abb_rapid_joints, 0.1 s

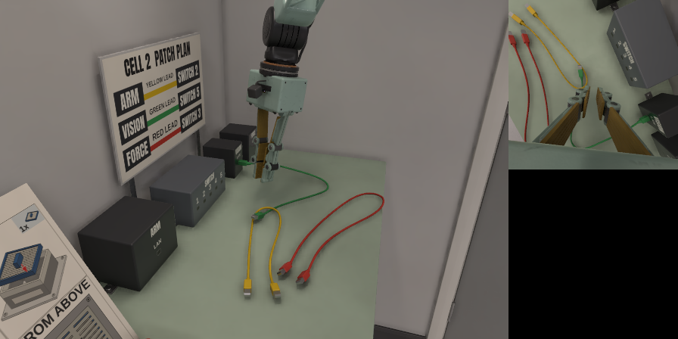R joints 51 50 85 12 48 -116, 620 -651 98, 10 13 -99, 83 -55 1, 18. Torso joints 140. Base. Camera 367 200 525, 28 -86 -43, -95 -31 0
MoveAbsJ [51.3,49.8,85.4,12.3,47.6,-116.5], vmax, fine, tool0;
g_MoveTo 18.5;
Set_torso [140.0];
Set_base [0.0,0.0,0.0];

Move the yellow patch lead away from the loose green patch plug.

MoveAbsJ [50.8,48.6,88.1,11.2,47.9,-124.2], vmax, fine, tool0;
Set_base [0.1,0.0,0.0];
